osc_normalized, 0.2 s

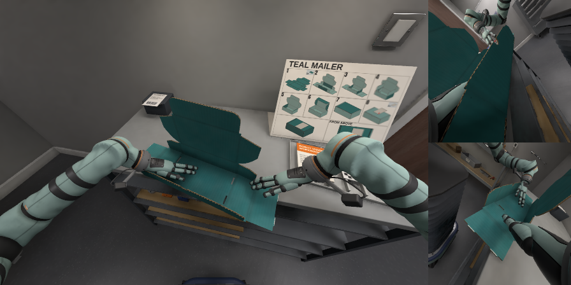R 387 -197 863, -16 -8 -98, 33 94 -13, 25, tips 47 87 62, 22 121 81, 4 128 86. L 472 145 818, 5 -14 -99, -18 97 -15, 25, tips 46 -88 62, 22 -121 81, 4 -130 85. Base. Head 0 31. Camera 208 0 1269, 70 0 -71, 0 -100 0

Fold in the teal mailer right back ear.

[0.067, 0.050, -0.032, -0.044, -0.107, 0.081, 0.38, 0.000, 0.000, 0.000, 0.000, 0.000, 0.000, 0.000, 0.000, 0.000, 0.000, 0.000, 0.000, 0.000, 0.000, 0.000, 0.76, 0.000, 0.000, 0.000, 0.000, 0.000, 0.000, -0.005, -0.001, -0.007, 0.000, 0.000, 0.000, 0.000, 0.000]
